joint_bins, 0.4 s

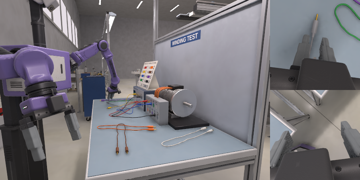R joints 152 99 29 114 -81 -93 65, 471 -475 166, 33 -10 -94, -30 -95 0, 94. L joints 133 29 -39 105 -30 -35 138, 251 620 62, -38 32 -86, 65 76 0, 22. Torso joints 769. Base. Camera 708 -796 351, -14 98 -14, 99 14 -1

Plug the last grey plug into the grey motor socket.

128 129 128 128 128 128 127 255 106 139 129 119 119 149 122 60 128 128 128 128
